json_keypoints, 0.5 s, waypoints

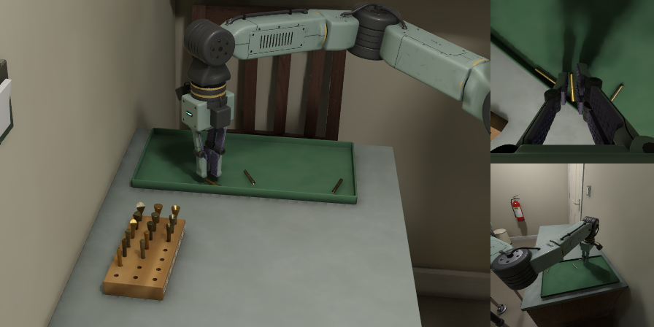R 770 -64 37, 0 0 -100, -72 -70 0, 11. Base. Camera 635 1270 790, 4 -87 -49, -100 -7 4
{"arm": {"points": [769.7, -64.5, 156.8, 781.0, -53.3, 36.9, 758.6, -75.1, 36.8]}, "base": [0.0, 0.0, 0.000]}

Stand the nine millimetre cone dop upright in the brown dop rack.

{"arm": {"points": [768.0, -60.8, 156.2, 778.5, -48.8, 36.3, 757.9, -72.5, 36.2]}, "base": [0.1, -0.1, 0.000]}
